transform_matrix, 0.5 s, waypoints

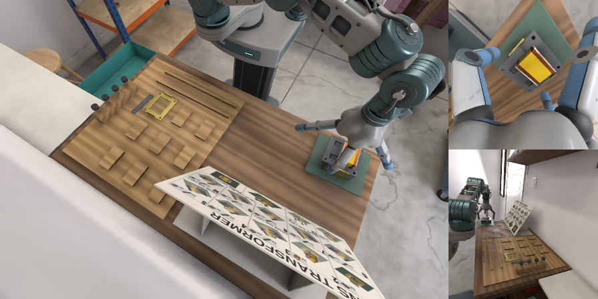R 367 486 75, 0 3 -100, 100 3 0, 123, tips 0 -70 158, 124 0 138, 0 72 157, -124 0 138. Base. Camera 758 335 617, -37 -21 -91, -51 86 1
matrix: -0.033 0.999 0.003 0.367 0.999 0.033 0.026 0.486 0.026 0.004 -1.000 0.075; gripper: 0.123; thumb: 0.000 -0.070 0.158; index: 0.124 0.000 0.138; middle: 0.000 0.072 0.157; ring: -0.124 0.000 0.138
base: 0.000 0.000 0.000

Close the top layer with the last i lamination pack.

gripper: 0.081; thumb: 0.000 -0.050 0.157; middle: 0.000 0.050 0.157
